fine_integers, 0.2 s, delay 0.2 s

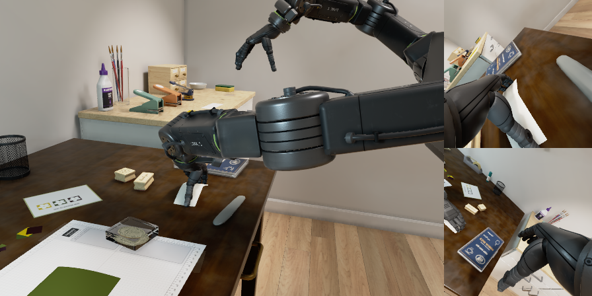R 515 -256 291, 0 0 -100, 100 0 0, 81, tips 13 -10 103, 18 89 104, 3 90 105, -11 90 102, -24 88 86. L 599 -8 0, 6 -1 -100, -5 100 -1, 81, tips 12 25 94, 18 -104 94, 3 -105 94, -11 -103 94, -24 -97 78. Camera 350 698 349, 24 -92 -29, -96 -27 4
51466,-25605,29107,-22203,-22177,9,8060,1252,-1034,10329,1775,8898,10428,330,8962,10528,-1055,8989,10218,-2366,8784,8576,59885,-831,3,-813,30773,-120,8060,1236,2507,9388,1767,-10427,9370,335,-10526,9416,-1080,-10276,9440,-2357,-9734,7847

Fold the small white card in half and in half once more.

51468,-25605,29118,-22212,-22192,4,8060,1252,-1034,10329,1776,8898,10428,329,8961,10528,-1056,8989,10218,-2366,8784,8576,59830,-782,322,-817,30789,-99,8060,1288,670,10299,1758,-9467,9936,337,-9997,9756,-1076,-10006,9681,-2356,-9624,7956
